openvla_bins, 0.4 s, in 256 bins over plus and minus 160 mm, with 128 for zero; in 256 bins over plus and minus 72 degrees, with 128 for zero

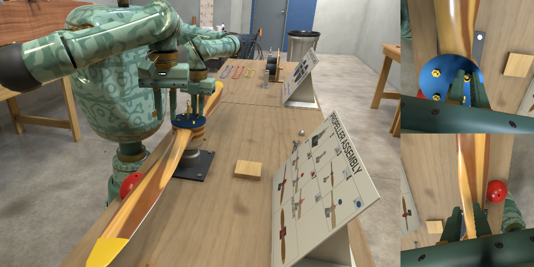R -82 -46 692, 0 90 44, -100 -3 5, 21. L -9 -75 992, 0 90 44, 94 16 -31, 12. Base. Camera 1433, 0 -90 -44

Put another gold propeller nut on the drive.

128 128 128 128 128 128 49 129 128 128 127 209 168 17 128 128 128
